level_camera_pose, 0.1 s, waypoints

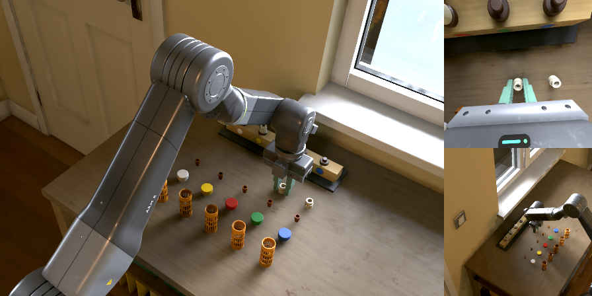R 179 925 802, 0 100 0, 81 0 -58, 20. Base. Camera 940, 2 70 71, 100 -3 0
R545731451500600500581500442020 B500500500

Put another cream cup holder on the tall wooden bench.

R545731451500600500581500441038
